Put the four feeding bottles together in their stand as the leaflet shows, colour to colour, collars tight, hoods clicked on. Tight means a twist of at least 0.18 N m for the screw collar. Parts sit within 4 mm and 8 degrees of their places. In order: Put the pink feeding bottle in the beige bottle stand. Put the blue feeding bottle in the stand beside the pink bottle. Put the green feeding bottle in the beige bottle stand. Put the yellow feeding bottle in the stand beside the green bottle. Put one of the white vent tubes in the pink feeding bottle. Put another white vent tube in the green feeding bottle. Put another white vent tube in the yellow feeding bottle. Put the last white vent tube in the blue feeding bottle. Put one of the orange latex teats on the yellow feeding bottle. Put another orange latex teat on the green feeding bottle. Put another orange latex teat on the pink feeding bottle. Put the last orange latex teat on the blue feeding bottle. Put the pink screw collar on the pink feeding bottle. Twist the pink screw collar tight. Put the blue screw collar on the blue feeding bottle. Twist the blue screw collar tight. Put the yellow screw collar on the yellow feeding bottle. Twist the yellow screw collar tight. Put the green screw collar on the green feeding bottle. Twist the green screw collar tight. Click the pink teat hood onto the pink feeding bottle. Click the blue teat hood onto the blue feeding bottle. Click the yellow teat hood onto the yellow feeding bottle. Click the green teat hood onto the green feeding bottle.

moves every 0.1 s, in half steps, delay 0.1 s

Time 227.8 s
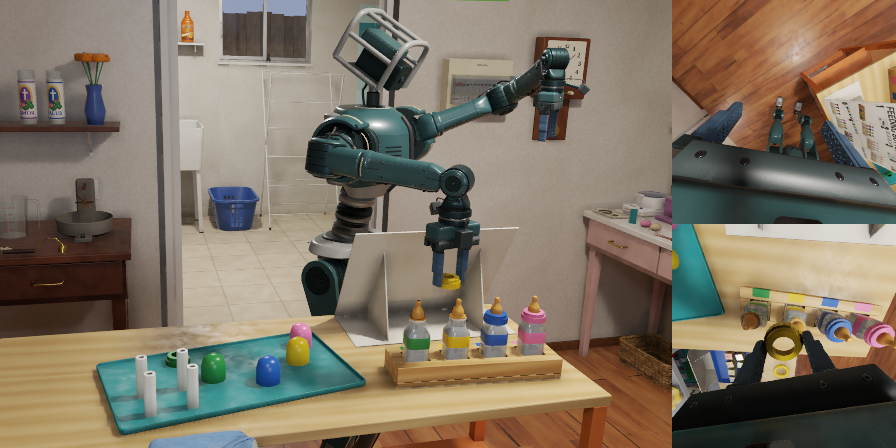C514 R560615604501600499585500553051e496557636 L650559746501600504451504413110e632535812

R509564501
R498562501500500500500
R499544498
R499524498
hold
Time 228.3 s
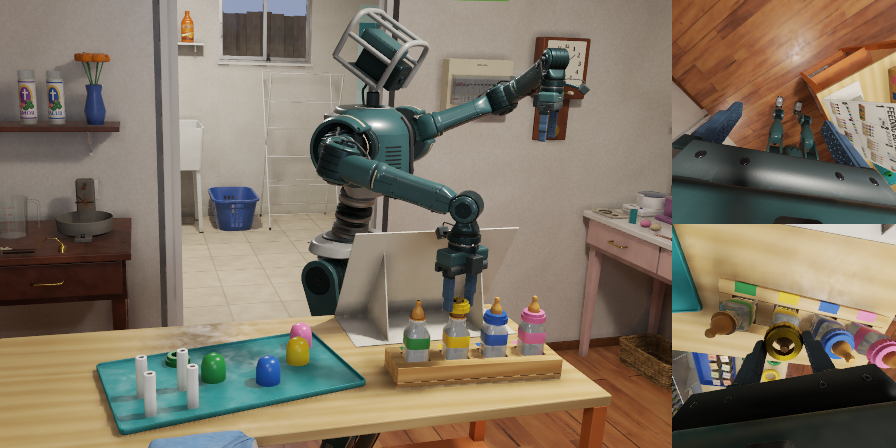C514 R564629604501600499582500558051e502560636 L650559746501600505451504413110e632535812

R498500501
hold
hold
R502502499
R501504497
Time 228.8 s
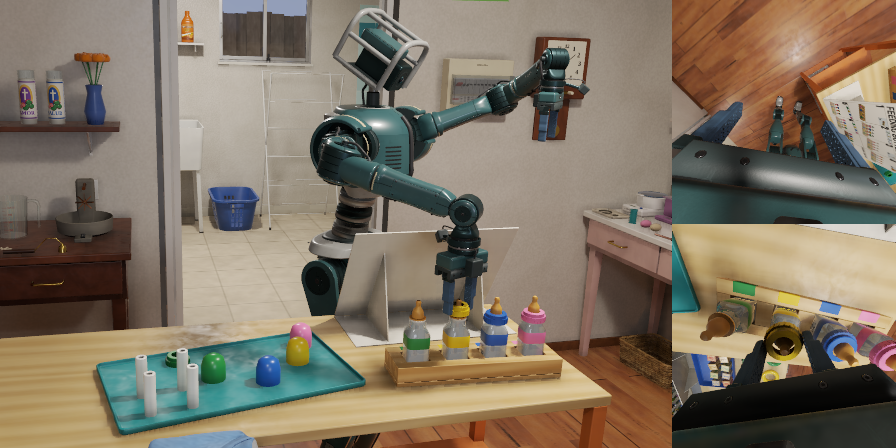C514 R564630604501600499582500558051e502560636 L650559746501600505451504413110e632535812

R501506497
R502508499
R500512500
R500514500
R500514500
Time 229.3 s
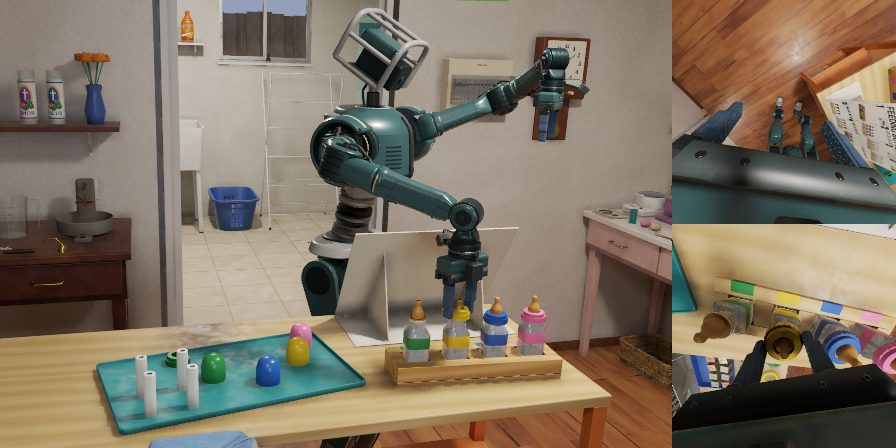C514 R565632603502600499582499558051e502561636 L650559746501600504451504413110e632535812

R500518500
hold
hold
R498502501
hold
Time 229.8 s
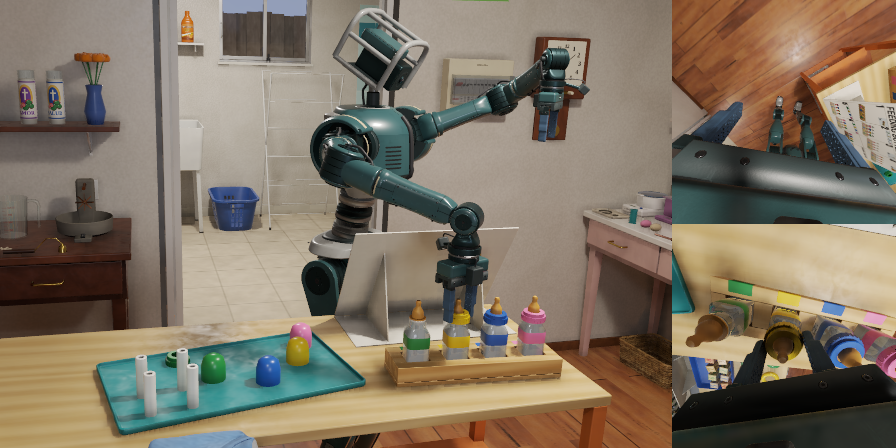C514 R565634603501600499582500558051e503562636 L650559746501600504452504413110e632535812

hold
hold
R499502498500546500500
R499502498500592500500
R498502501500608500500
R498504501500610500500e500494500 Le498500501
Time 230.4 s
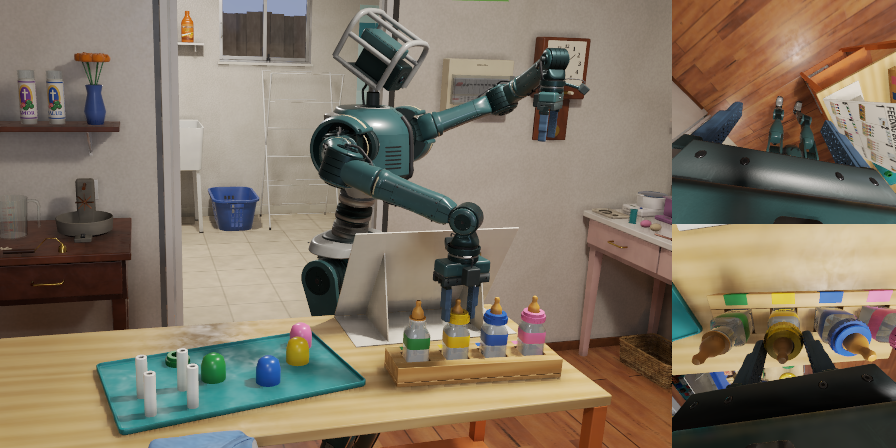C514 R565634604501600498596500527051e503562636 L650559747501600504452504413110e632535812

R500504500500610500500e503492501
R500504500500610500500e502498499
R500502500498610501500e498498501
R500502500497608499500e498494501
R500502500499610498500
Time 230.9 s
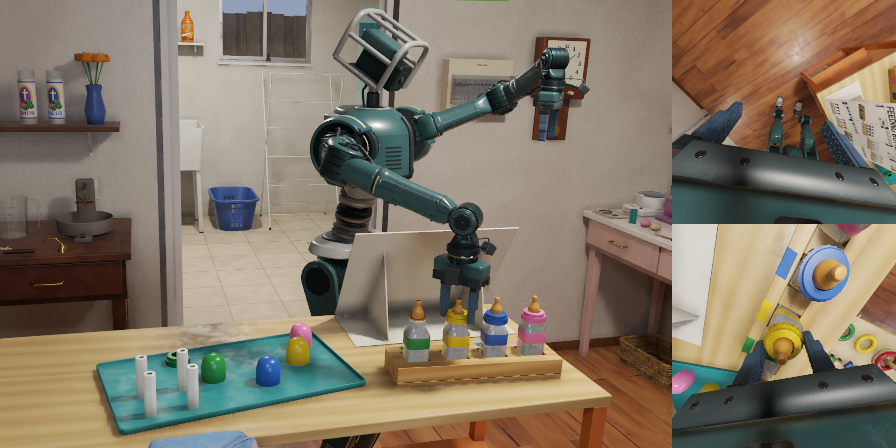C514 R568634605499600498571500430051e503561636 L650559746501600504451504413110e632535812

R500502500500610500500
R500502500500610500500
R500502500498608501500
R500502500498608501500
R500502500498610501500e502494499
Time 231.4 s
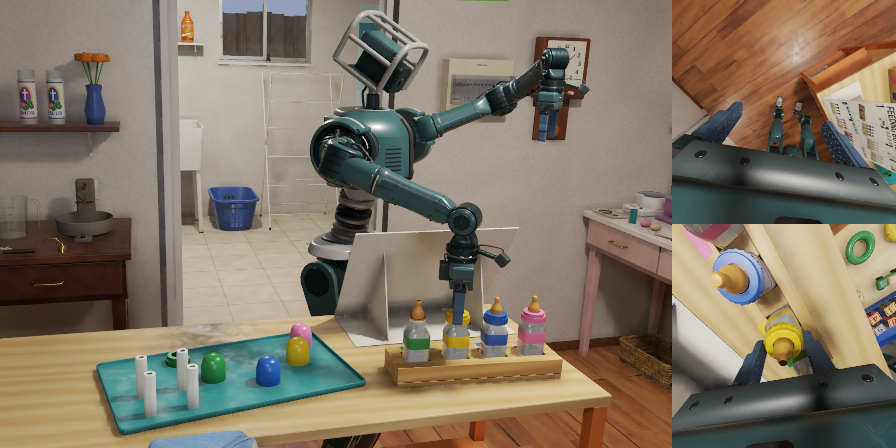C514 R570634603498600500475500403051e503561636 L650559747501600504452504413110e631535812

R500502500498610501500e503490501
R500502500500608500500e503490501
R502502499500610500500
R501502497498612501500
R501502497498610501500
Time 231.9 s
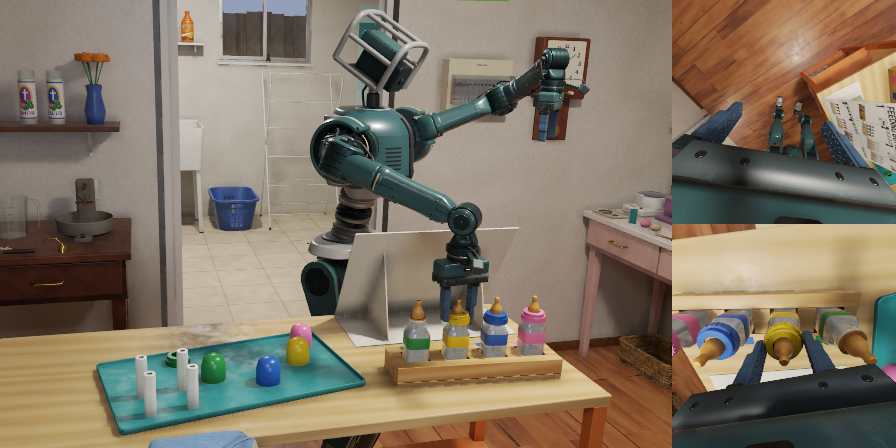C514 R569634601499600502404500473051e503559636 L650559746501600504451504413110e631535812

R499502498500610500500
R500502500500610500500
R500502500500610500500
R502502499500610500500
R501502497500610500500
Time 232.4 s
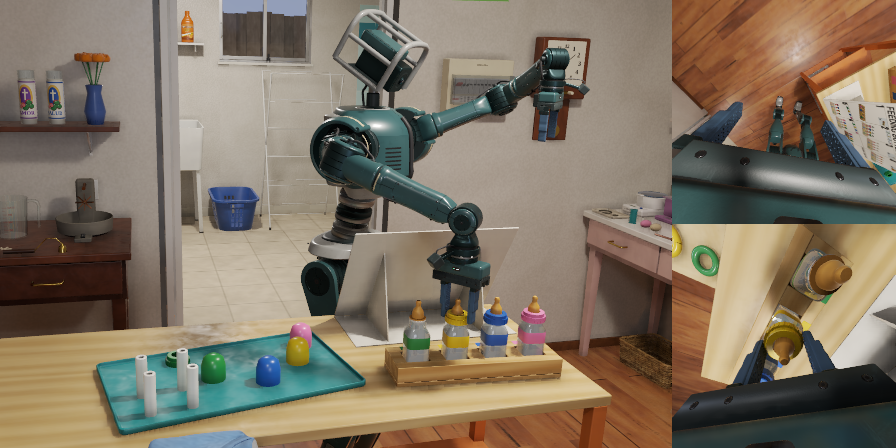C514 R566634600501600502429500570051e503559636 L650559746501600505451504413110e631535812

R501502497500610500500
R499502498500602500500
R499502498500564500500
hold
hold
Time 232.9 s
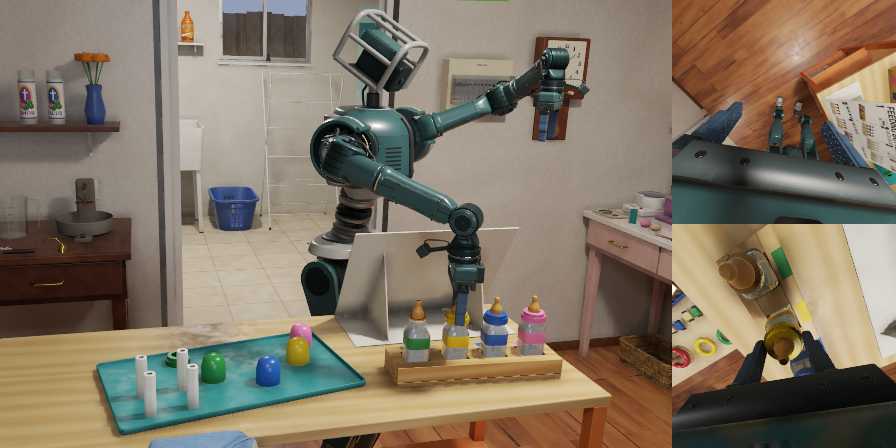C514 R565634601502600500510499599051e504559636 L650559746501600504452504413110e631535812

hold
R500502500500500500515
R500502500500500500511
hold
hold
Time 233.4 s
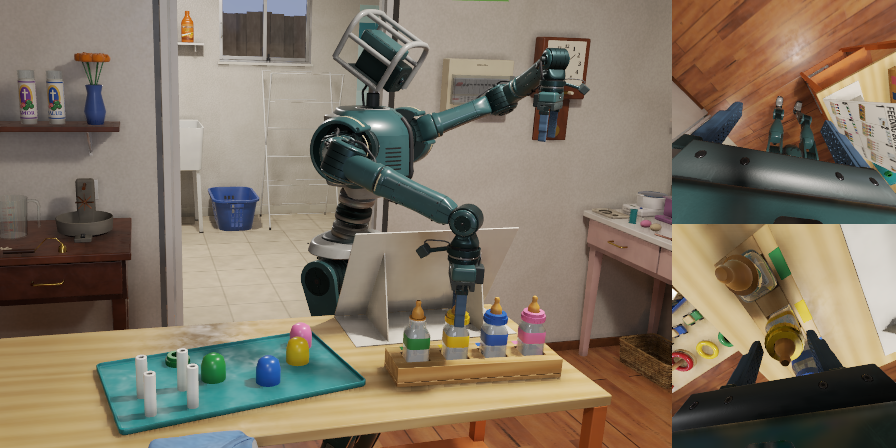C514 R564635601502600501512499599062e504559636 L650559746501600505451504413110e631535812

R500500500500476500500
R500500500500434500500
R500500500500408500500
R502500499499398498500
R500500500500396500500
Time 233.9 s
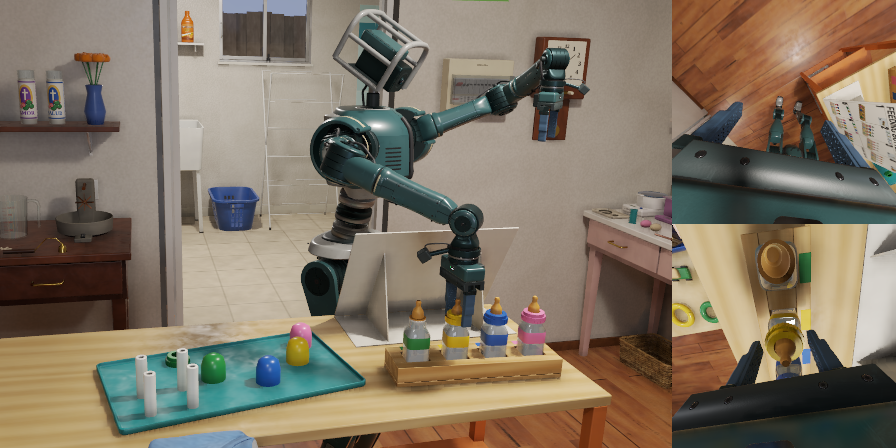C514 R565635600501600501461499592062e504560636 L650559746501600505452504413110e631535812

R500500500500398500500
R499500498500398500500e500498500
R499500498500398500500e500498500
R500500500500396500500e500498500
R501500502500396500500
